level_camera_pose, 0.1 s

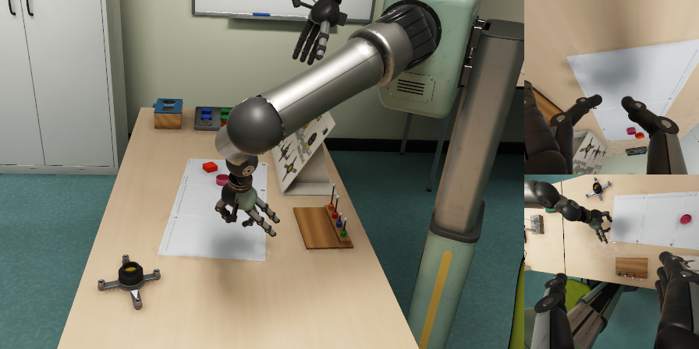R 152 347 1359, -26 90 -35, -18 30 93, 126, tips 0 -75 145, 23 74 147, 0 74 147, -23 74 147. L -20 760 1179, -2 94 34, -98 -10 19, 27, tips 0 23 145, 23 -103 129, 0 -21 147, -23 -103 129. Base. Camera 1610, 3 46 89, 100 -6 0
R538587590474590465482530593126t500500500i500500500m500500500r500500500 L495690545498594534402490519027t500500500i500500500m500500500r500500500 B500500500

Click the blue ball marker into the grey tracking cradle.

R538587590474590466482530594126 L510691556499590545401505488027t500501500
